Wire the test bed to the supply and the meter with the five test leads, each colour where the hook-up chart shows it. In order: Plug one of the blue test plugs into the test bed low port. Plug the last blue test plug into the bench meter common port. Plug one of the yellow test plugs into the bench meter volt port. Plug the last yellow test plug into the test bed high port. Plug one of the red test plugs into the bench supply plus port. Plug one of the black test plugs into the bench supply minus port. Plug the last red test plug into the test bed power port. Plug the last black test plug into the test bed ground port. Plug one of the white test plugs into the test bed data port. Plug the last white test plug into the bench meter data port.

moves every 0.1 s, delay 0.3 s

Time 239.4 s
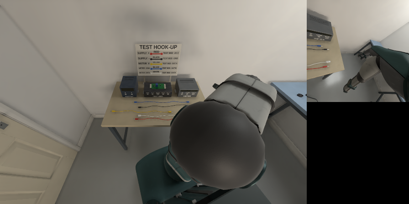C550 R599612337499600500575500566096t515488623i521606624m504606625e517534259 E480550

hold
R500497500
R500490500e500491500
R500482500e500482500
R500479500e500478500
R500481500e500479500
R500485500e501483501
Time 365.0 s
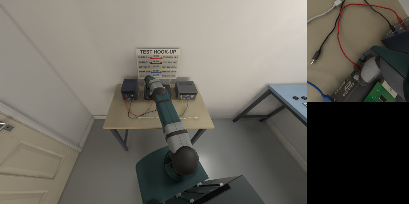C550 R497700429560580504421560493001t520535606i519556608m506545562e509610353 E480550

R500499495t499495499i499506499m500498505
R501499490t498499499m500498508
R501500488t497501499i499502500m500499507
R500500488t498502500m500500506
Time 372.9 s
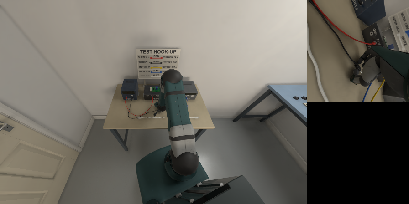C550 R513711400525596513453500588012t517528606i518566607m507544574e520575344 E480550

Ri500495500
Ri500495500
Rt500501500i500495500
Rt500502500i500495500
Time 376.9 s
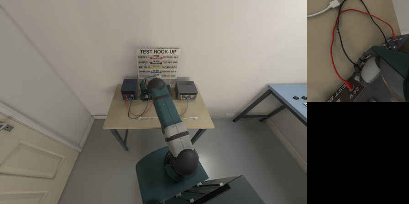C550 R485700423554580527417556497001t517535606i519556608m507545562e503589346 E480550

R501500505504503502500
R501501505503502502500
R500501506
R500500506
R500499505500500500500
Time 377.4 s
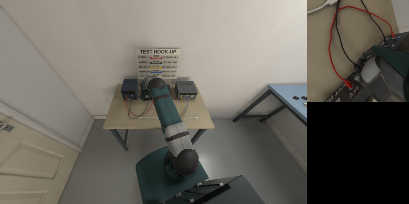C550 R485700425553580529416555502001t517535606i519556608m507545562e504588346 E480550

R501499504
hold
R500500502
hold
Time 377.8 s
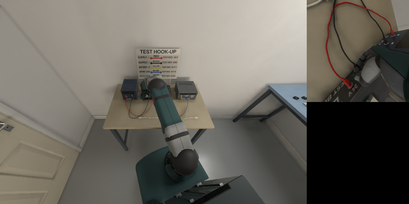C550 R485700427553580529416554503001t517535606i519556608m507545562e504590347 E480550

hold
R500500504t504515492i503485490
R500500507
R501500510
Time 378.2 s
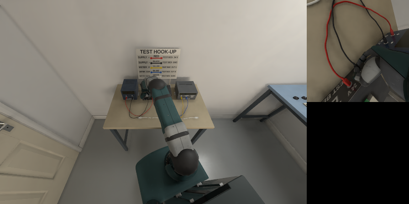C550 R485700428553580529416554503001t517535606i519556608m507545562e504590347 E480550

R501499511
R501499512
R501500511
R501499510t499516491
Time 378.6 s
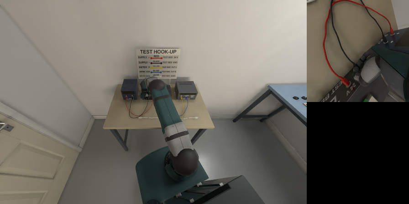C550 R485700429553580529416555503001t520534606i519556608m507545562e504592348 E480550

hold
hold
R501500503
R501500498t499512494i503489493
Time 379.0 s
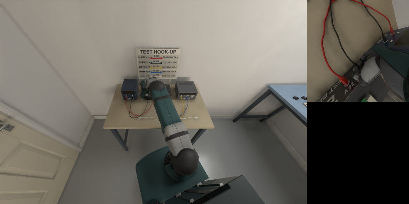C550 R485700431553579530417555502001t521534606i518556608m506545562e504594349 E480550

R501500497t500504498i501496498
Rt501499500i500501500
Rt502496500i500503499
Rt501494500i499505499
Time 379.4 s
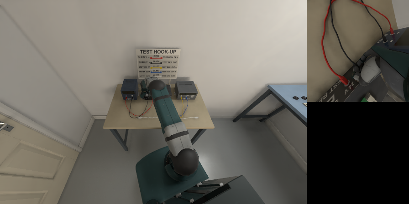C550 R485700430553579530416555502001t520535606i518556608m506545562e504592347 E480550

Rt499493500i499510499m500498504
Rt497496500i499507500m499499505
Rt497499500m499499510
R499498500m500500508
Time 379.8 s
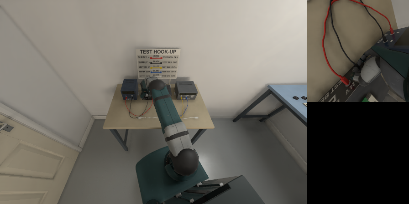C550 R485700429553580529416555503006t521531606i518559608m507545563e504592347 E480550

R495491497500499500500m500500507
R489483492500498500500m500502508
R483478486500497500500m500501503
R477477480502496501500m500500499
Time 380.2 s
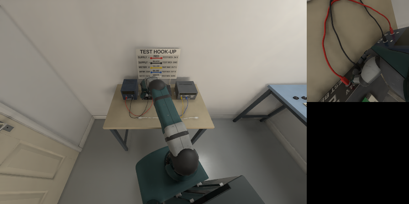C550 R485700429553580529416554503012t518528606i517566608m506543572e504592347 E480550

R468480469503495502500
R462483459504494503500m500500498
R459488453505493503500
R457493451505492504500
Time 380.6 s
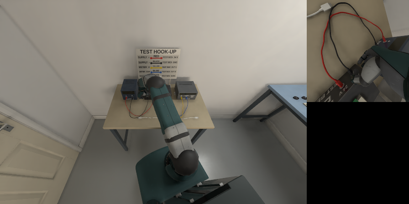C550 R478691424551580533416554500012t518528606i517566608m506544577e501583342 E480550

R457498452504492504500
R458501453504492504500
R457501453504491505500
R456500452504491505500
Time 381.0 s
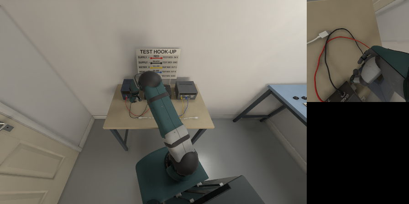C550 R460686405542579544413550495012t518528606i517566608m506544575e494569331 E480550

R457499452504491506500
R458498452503491506500
R459499451503491506500
R458499452503491506500
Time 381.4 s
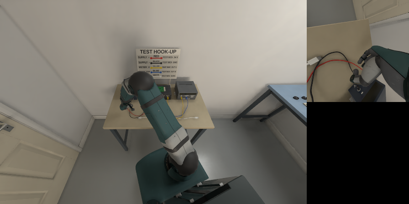C550 R441686385530579554411544486012t518528606i517566608m506544575e487563320 E480550

R458499452502490506500
R458499451502490506500
R459499452502491507500
R459499454501491507500
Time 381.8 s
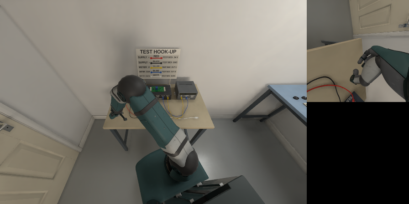C550 R423685365515578561410537476012t518528606i517566608m506544575e480561310 E480550

R460500455501491507500
R463500457501492506500
R471500466500494505500
R480500476500496504500
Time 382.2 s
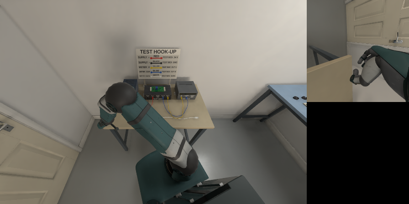C550 R405685345499576564411529464012t518528606i517566608m506544575e473561301 E480550

R489500486
hold
hold
R500500499500500500500
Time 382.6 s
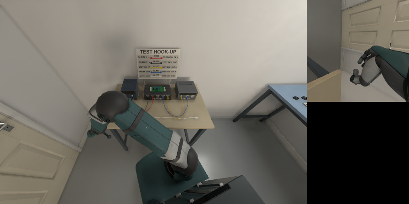C550 R392685331487575564413523456012t518528606i517566608m506544575e468563294 E480550

hold
B500500494
B500500484
B500500472
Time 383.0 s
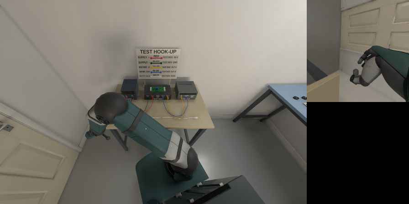C550 R391685330486575564413522455012t518528606i517566608m506544575e468563294 E480550

R501500502 B500500461
B500500451
B500500443
B500500436
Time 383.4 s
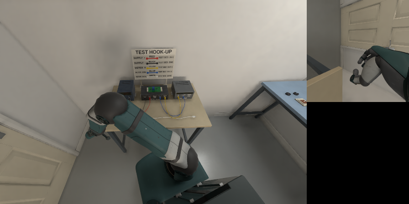C550 R391685330486575564413522455012t518528606i517566608m506544575e467563293 E480550

R501499501 B500500430
B500500425
B500500423
R500500500 B500500422
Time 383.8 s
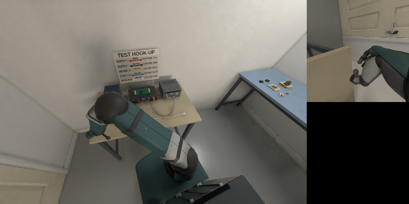C550 R391685330487575564413523455012t518528606i517566608m506544575e467563292 E480550

B500500423
B500500425
B500500430
B500500436
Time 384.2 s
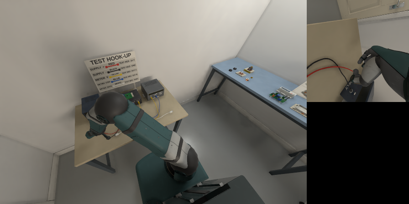C550 R391685330487575564413523455012t518528606i517566608m506544575e467563292 E480550

B500500443
B500500452
R500500500 B500500462
R500500499 B500500473
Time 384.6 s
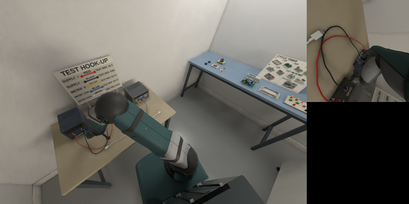C550 R391685330487575564413523455012t518528606i517566608m506544575e468563294 E480550

B500500484
R500499499 B500500493
B498500495
R500500500 B496500490
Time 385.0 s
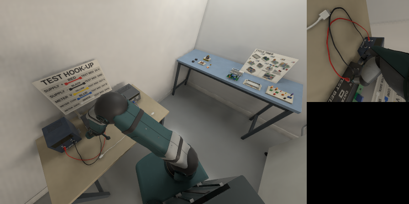C550 R391685330486575564413522455012t518528606i517566608m506544575e467563293 E480550

B493500481
B490500473
R501500501 B488500467
B486500460
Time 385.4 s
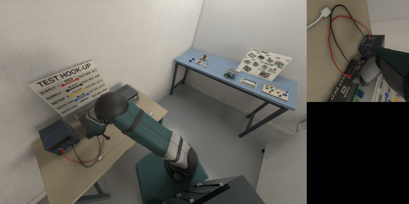C550 R391685330486575564413522455012t518528606i517566608m506544575e468563294 E480550

B483501453
B481501447
B479501443
B478501438
